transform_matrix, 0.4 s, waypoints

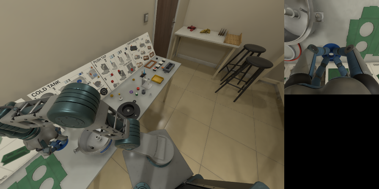R 317 482 122, 0 1 -100, 27 96 1, 22, tips 0 -20 157, 19 0 156, 0 20 157, -22 0 157. Base. Camera 9 131 679, 58 -28 -77, -43 -90 0
matrix: -0.963 0.269 0.001 0.317 0.269 0.963 0.009 0.482 0.001 0.009 -1.000 0.122; gripper: 0.022; thumb: 0.000 -0.020 0.157; index: 0.019 0.000 0.156; middle: 0.000 0.020 0.157; ring: -0.022 0.000 0.157
base: 0.000 0.000 0.000

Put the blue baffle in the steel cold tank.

matrix: -0.963 0.269 -0.003 0.297 0.269 0.963 0.002 0.393 0.003 0.001 -1.000 0.161; gripper: 0.007; thumb: 0.000 -0.007 0.150; index: 0.000 0.000 0.145; middle: 0.000 -0.002 0.145; ring: 0.001 0.000 0.145
